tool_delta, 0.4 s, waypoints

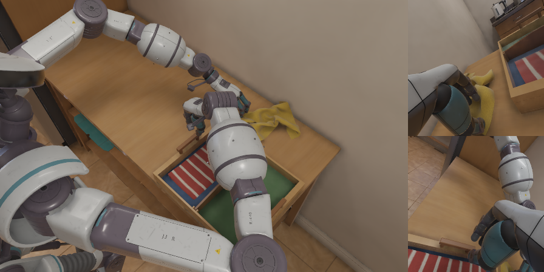R -38 930 711, 0 100 0, -50 0 86, 19, tips 21 39 153, 29 78 154, 6 78 155. L 121 1085 916, 28 95 -14, -85 31 43, 39, tips 21 -31 153, 30 -89 155, 6 -91 154. Base. Camera 1114, -1 81 59, 100 1 0

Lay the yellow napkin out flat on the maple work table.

R500500500500500499501t500499500i500500501m500500500 L500509505477500500498t501502500i500501499m500501500 B499500500
